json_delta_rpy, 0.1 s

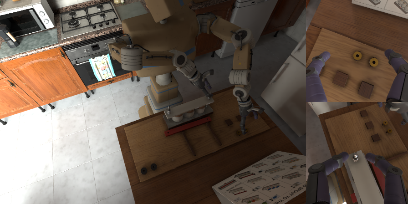R 398 121 199, 25 58 -77, 92 -40 0, 33, tips 0 -25 146, 0 25 146. L 617 262 87, 49 22 -85, 40 -92 0, 109, tips 0 64 146, 0 -62 147. Base. Camera 860 -330 963, -55 14 -82, 35 94 -7

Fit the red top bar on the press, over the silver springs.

{"right": {"position": {"x": 3.8, "y": -15.0, "z": 12.2}, "rotation": {"roll": -0.6, "pitch": 0.5, "yaw": -2.5}}}
